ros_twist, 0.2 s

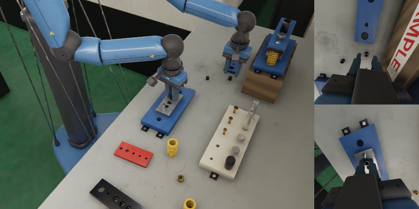R 427 -44 58, 2 8 -100, 97 -26 0, 16. L 592 194 44, 0 0 -100, 100 -9 0, 34. Base. Camera 672 -741 789, -28 63 -73, 91 41 0

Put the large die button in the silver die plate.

right_twist: {linear: {x: 0.009, y: -0.008, z: -0.002}, angular: {x: 0.00, y: 0.00, z: 0.00}}
right_gripper: {position: 0.009}
left_twist: {linear: {x: 0.000, y: 0.000, z: 0.000}, angular: {x: 0.00, y: 0.00, z: 0.00}}
left_gripper: {position: 0.034}
cmd_vel: {linear: {x: 0.000, y: 0.000}, angular: {z: 0.00}}
